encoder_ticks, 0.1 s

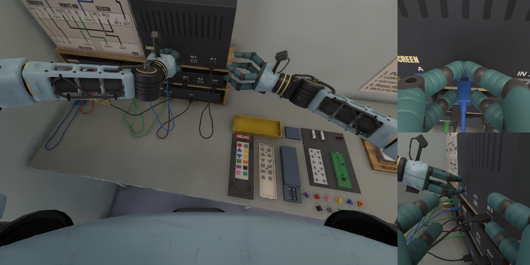R joints 48 62 -66 102 3 29 154, 544 -106 1081, 44 90 5, 90 -44 0, 49, tips 19 -33 131, 19 33 131, -19 33 131, -19 -33 131. L joints 94 40 -110 113 11 -63 -171, 618 102 1061, 93 -10 -36, -11 -99 -1, 0, tips 19 4 129, 19 -5 130, -19 -13 131, -19 14 131. Torso joints 735. Base. Head 0 60. Camera 120 -1 1417, 49 0 -87, 0 -100 0
2598,2750,1297,3206,2085,2377,3801,49,19,-33,131,19,33,131,-19,33,131,-19,-33,131,3122,2506,798,3334,2177,1332,99,0,19,4,129,19,-5,130,-19,-13,131,-19,14,131,735,0,0,2048,2049,2734

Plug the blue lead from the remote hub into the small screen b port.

2601,2751,1296,3208,2085,2376,3804,49,19,-33,131,19,32,131,-19,32,131,-19,-32,131,3132,2504,788,3331,2179,1343,103,0,19,-15,118,19,25,108,-19,24,108,-19,-21,109,733,0,0,2048,2048,2734
